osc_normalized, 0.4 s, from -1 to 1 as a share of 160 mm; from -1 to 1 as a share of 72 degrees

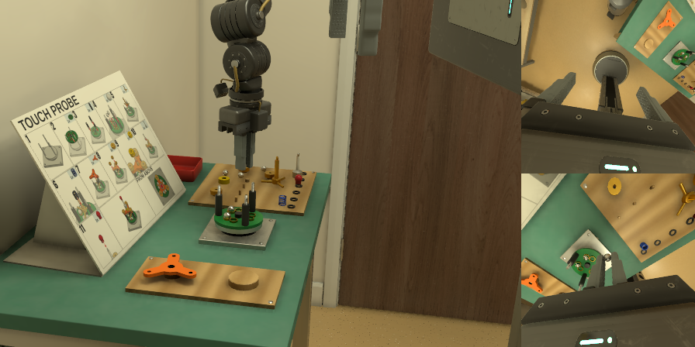R 405 -392 112, 0 0 -100, -75 -66 -1, 13. L 366 127 452, 0 0 -100, 0 -100 0, 110. Camera 638 967 592, -18 -92 -34, -98 18 3

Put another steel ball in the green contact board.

[-0.028, 0.397, 0.089, 0.001, 0.005, -0.019, 0.82, 0.000, 0.000, 0.000, 0.000, 0.000, 0.000, -1.00]
